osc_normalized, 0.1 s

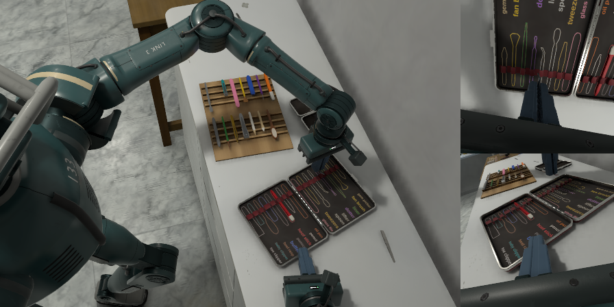R 536 100 818, -19 90 -39, 98 21 1, 0. L 552 316 844, 1 -2 -100, -82 -57 0, 4. Base. Camera 422 -244 1747, -8 52 -85, 99 16 1

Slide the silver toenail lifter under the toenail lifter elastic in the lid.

[0.000, 0.000, 0.000, 0.000, 0.000, 0.000, 1.00, 0.069, -0.097, -0.012, -0.005, -0.009, 0.046, 1.00, 0.000, 0.000, 0.000]
